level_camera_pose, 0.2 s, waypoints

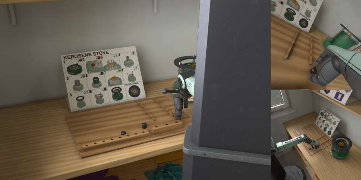R 191 687 1249, 0 100 0, 2 0 100, 18, tips 19 30 149, 20 81 150, 8 53 90, -14 48 80. Base. Camera 721, -1 41 91, 100 2 0
R548672562500600500502500600018t500500500i500500500m500500500r500500500 B500500500

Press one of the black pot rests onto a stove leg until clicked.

R548672562500600500502500600017t500501500
